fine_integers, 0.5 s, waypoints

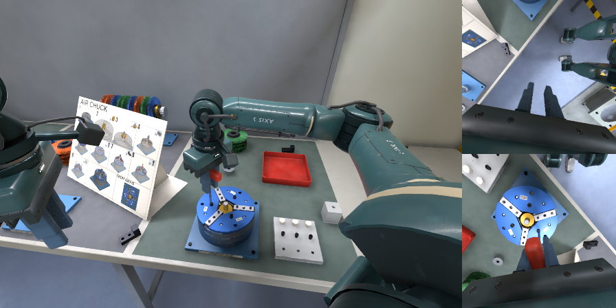R 449 -251 153, 4 1 -100, -19 98 0, 17. L 399 31 260, 0 0 -100, -96 27 0, 22. Base. Head -37 34. Camera 99 -53 522, 66 -50 -57, -60 -80 0
44855,-25054,15330,-2983,30871,94,1734,39920,3064,25972,-19016,24970,-27,2188,0,0,0,-6478,6018

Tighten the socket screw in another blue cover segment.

44851,-25119,14821,-6329,30375,159,47,39930,3054,25939,-19009,24982,-25,2188,2,-4,1,-6474,6020
